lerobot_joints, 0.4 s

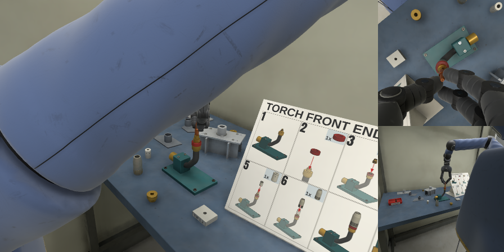R joints 125 18 -101 116 -76 30 130, 596 46 194, 0 -1 -100, 52 85 -1, 0, tips 0 -8 176, 15 12 178, -15 6 176. Torso joints 554. Camera 177 -515 495, 51 76 -41, 83 -55 2
{"j1.pos": 125.4, "j2.pos": 18.1, "j3.pos": -101.4, "j4.pos": 116.1, "j5.pos": -75.6, "j6.pos": 30.1, "j7.pos": 129.8, "grip.pos": 0, "thumb_x.pos": 0.0, "thumb_y.pos": -8.4, "thumb_z.pos": 175.9, "index_x.pos": 15.2, "index_y.pos": 12.0, "index_z.pos": 177.9, "middle_x.pos": -15.2, "middle_y.pos": 5.7, "middle_z.pos": 175.6, "t1.pos": 554.1}

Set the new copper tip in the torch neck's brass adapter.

{"j1.pos": 125.8, "j2.pos": 18.6, "j3.pos": -101.7, "j4.pos": 117.1, "j5.pos": -74.7, "j6.pos": 30.1, "j7.pos": 165.1, "grip.pos": 0, "thumb_x.pos": 0.0, "thumb_y.pos": -8.6, "thumb_z.pos": 175.0, "index_x.pos": 15.2, "index_y.pos": 12.9, "index_z.pos": 177.8, "middle_x.pos": -15.2, "middle_y.pos": 6.7, "middle_z.pos": 175.6, "t1.pos": 555.2}
